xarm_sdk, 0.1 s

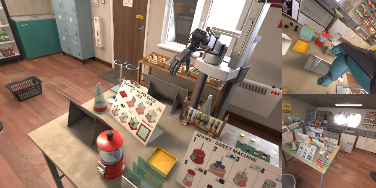R 735 229 443, 0 0 -100, 100 0 0, 93, tips 15 -10 122, 21 103 119, 4 105 123, -13 105 119, -28 102 98. Base. Camera 1433 803 845, -49 -67 -55, -83 55 7
arm.set_servo_cartesian([734.7, 229.1, 442.8, 180.0, 0.1, 90.0])
arm.set_gripper_position(850)
arm.move_thumb(14.9, -9.7, 122.0)
arm.move_index(21.3, 103.4, 119.1)
arm.move_middle(4.0, 105.1, 122.9)
arm.move_ring(-12.5, 105.4, 119.5)
arm.move_little(-28.3, 101.5, 98.4)
base.move(0.0, 0.0, 0.0)

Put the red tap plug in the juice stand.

arm.set_servo_cartesian([733.8, 229.2, 443.4, 180.0, 0.1, 90.0])
base.move(7.5, -15.1, -7.0)
